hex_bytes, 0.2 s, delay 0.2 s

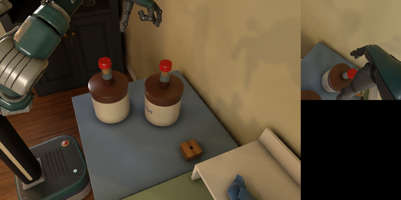R -29 345 670, 0 100 1, 91 0 41, 96, tips 15 -13 123, 24 104 125, 7 106 125, -10 40 66, -21 39 60. Camera 1491, 1 72 69, 100 -1 0

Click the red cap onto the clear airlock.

8077F87FE8057F57F7000800800800800800800800800800800800800800800800
